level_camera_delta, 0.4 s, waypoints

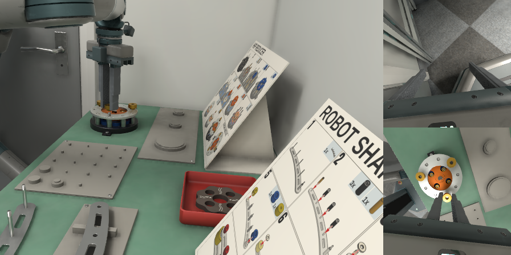R -203 286 908, 0 100 0, 83 0 -56, 24. L -389 920 1063, 44 89 -12, -25 -1 -97, 128. Camera 1218, 3 35 94, 100 -8 0

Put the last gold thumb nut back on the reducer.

R501511501500501500476 L501500499500500500500
